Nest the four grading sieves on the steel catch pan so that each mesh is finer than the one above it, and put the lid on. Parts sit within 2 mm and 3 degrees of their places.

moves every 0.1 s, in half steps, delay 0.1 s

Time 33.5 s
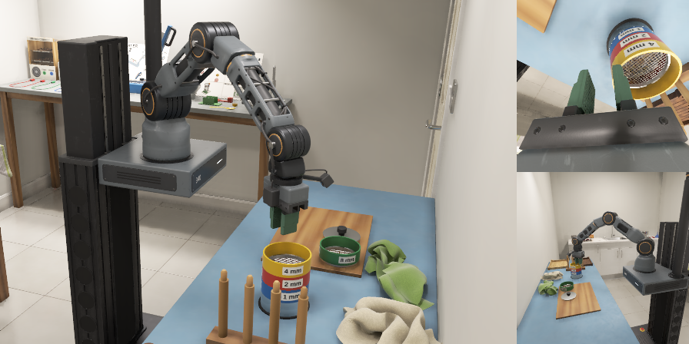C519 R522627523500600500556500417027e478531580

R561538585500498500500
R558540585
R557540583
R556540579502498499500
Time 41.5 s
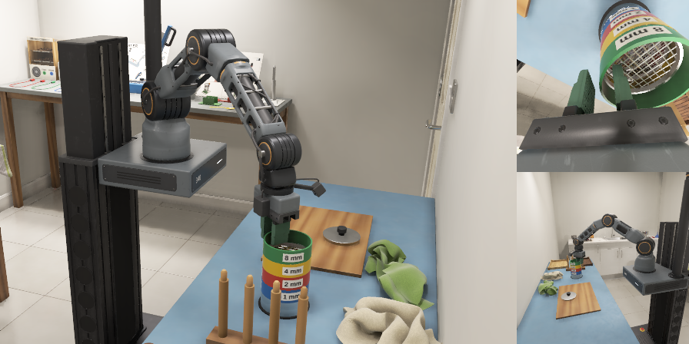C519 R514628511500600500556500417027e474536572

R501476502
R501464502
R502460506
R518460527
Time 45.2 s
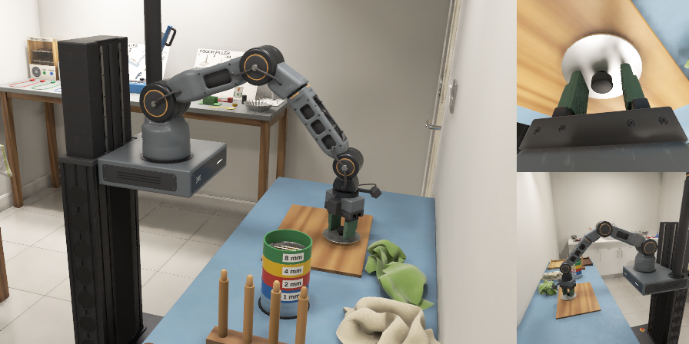C519 R563656579500600500559500420040e505548602

R500500500500500500460
hold
hold
hold
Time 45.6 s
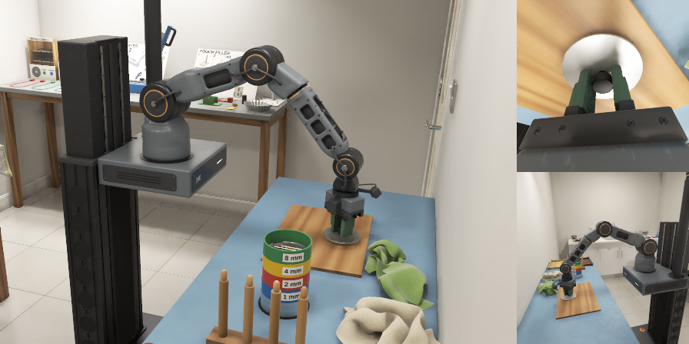C519 R563656580500600500559500420025e505548602

hold
R499478498
R497454497
R495428491
R491412484
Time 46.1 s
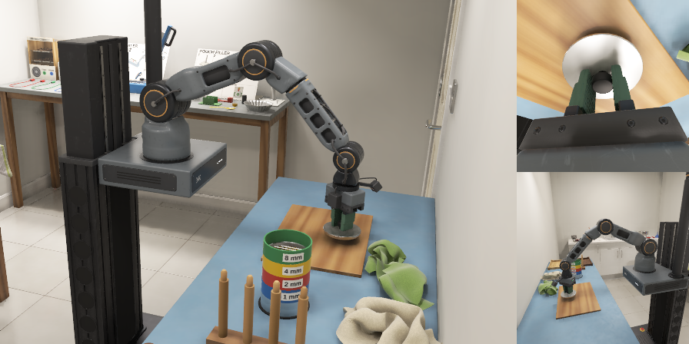C519 R562650579500600500559500420025e503545602

R483406465
R471410448500502500500
R462426429
R455444418
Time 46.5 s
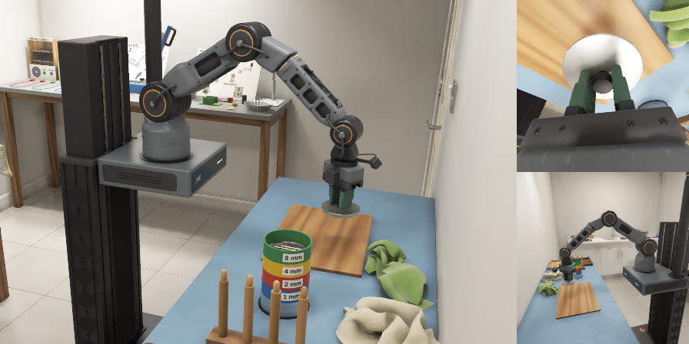C519 R558630571501600500559500419025e496533601

R451460407500502503500
R448472404
R450476403500502500500
R450478403
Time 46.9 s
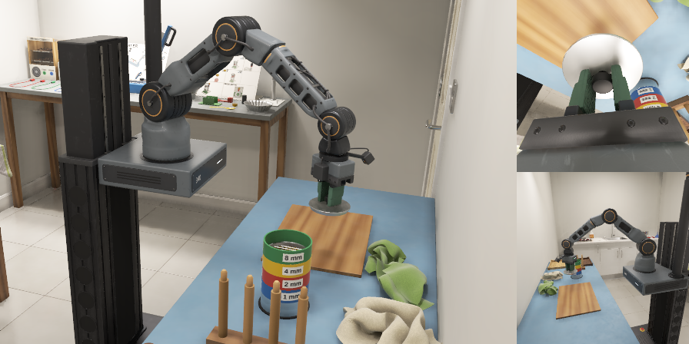C519 R546622548500600500558500418025e487529591

R448476404
R447478406498502501500
R450476406
R450476403500502500500
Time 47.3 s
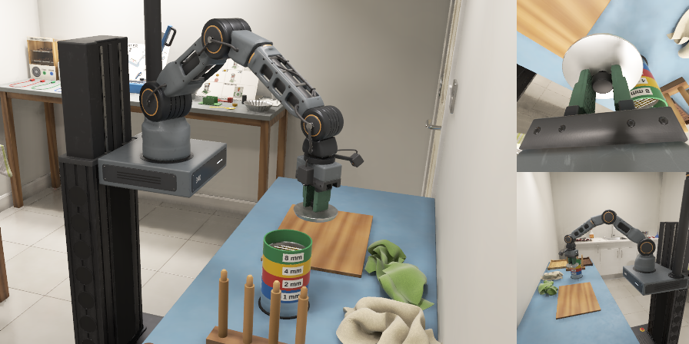C519 R535617528500600500557500418025e481531583

R450476403
R450480406
R452488415
R458496425
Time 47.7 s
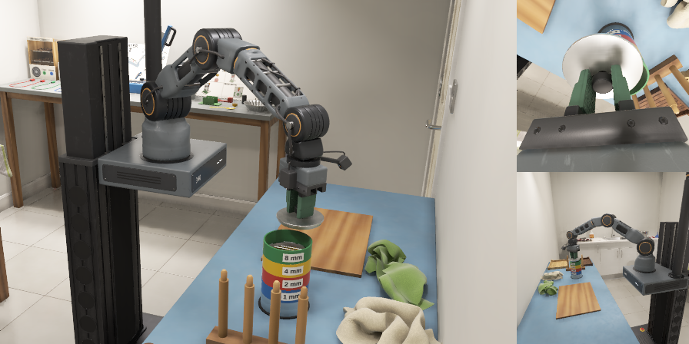C519 R524613508500600501557501418025e477538573

R472512450
R486524475
R496518493
hold
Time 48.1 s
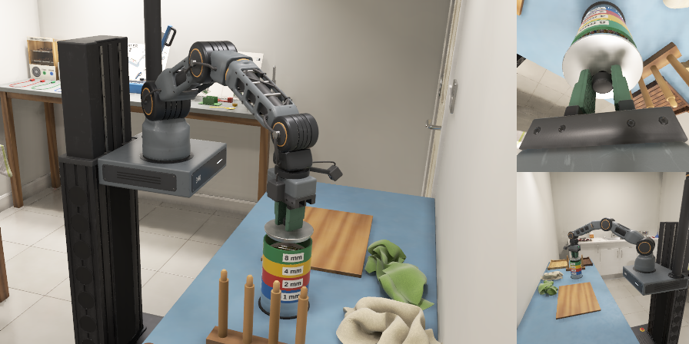C519 R520616501500600500557500418025e476543569

hold
R501500502500502500500
hold
R500502500
R498508501
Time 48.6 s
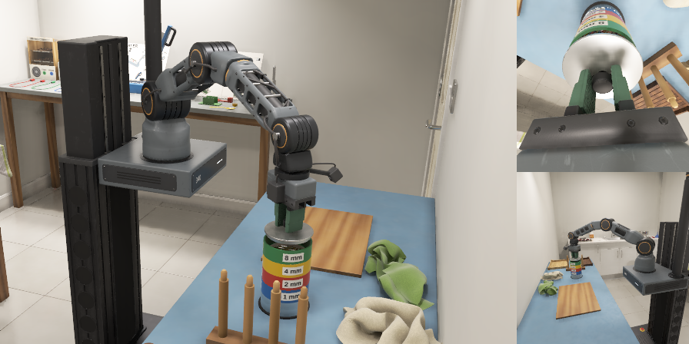C519 R520616501500600500556500417025e476543569

R498512501
R500514500
R500514500
R500514500
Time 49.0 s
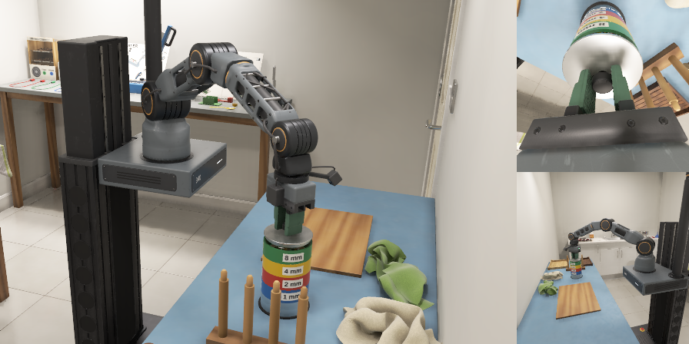C519 R520618501500600500556500417025e476544569

R500512500
R500510500
R500506500
hold
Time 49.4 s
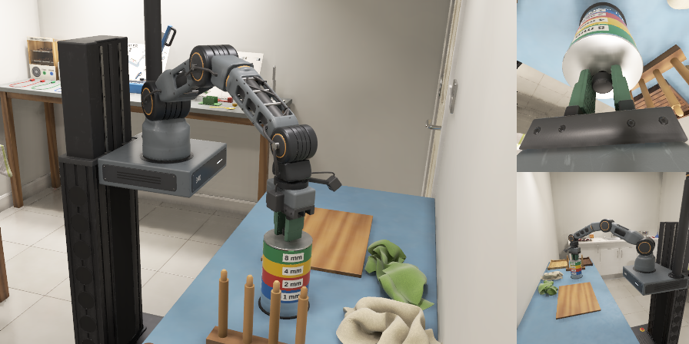C519 R520621501500600500556500417025e476545568

R500502500
hold
hold
R500502500500500500521
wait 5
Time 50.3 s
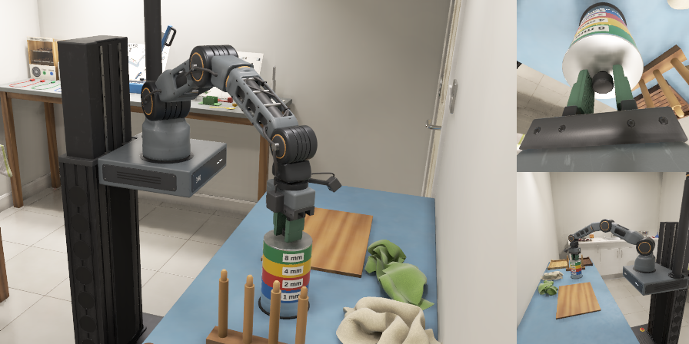C519 R520622501500600500556500417032e476545568

hold
R500500500
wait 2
R500486500500500500540
R500472500500500500540
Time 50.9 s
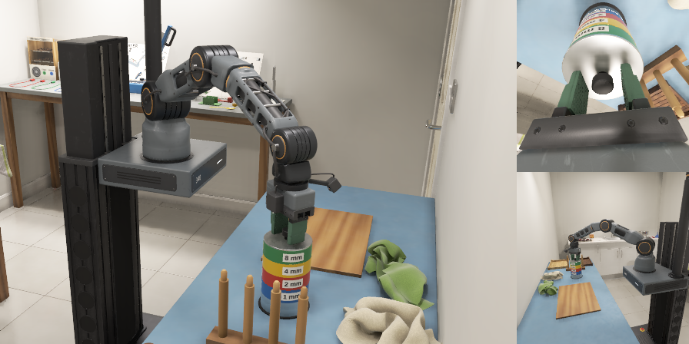C519 R520622501500600500556500417046e476545568

R498450501500500500540
R492436507500500500540
R466438525500500500539
R437452547
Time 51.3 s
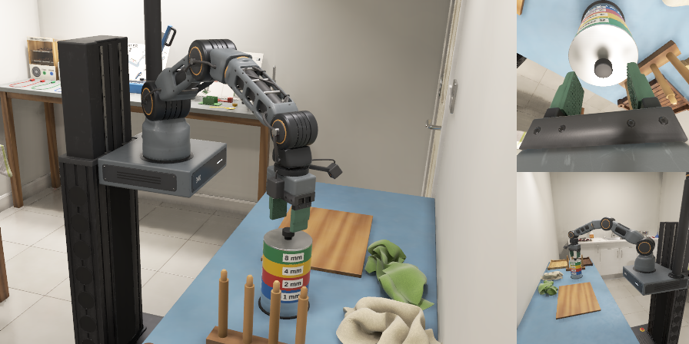C519 R519610502500600500556500417069e473536572

R418470558
R415484561
R427492553
R443494542
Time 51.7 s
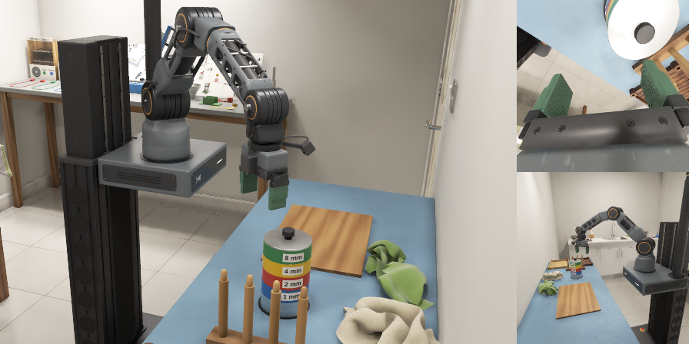C519 R502605514500600500556500417094e463520582

R470496523
R490500506
R500502500
hold
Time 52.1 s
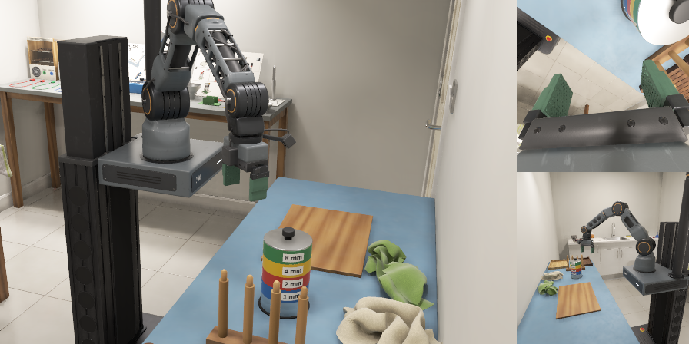C519 R497604518500600500556500417094e460517585

hold
hold
R500500500
hold
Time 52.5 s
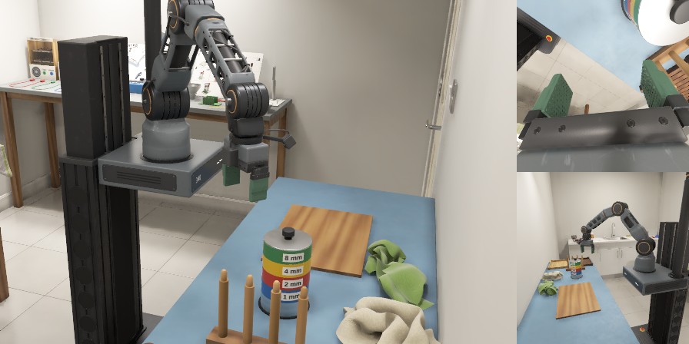C519 R497604518500600500556500417094e460517585

hold
hold
hold
hold
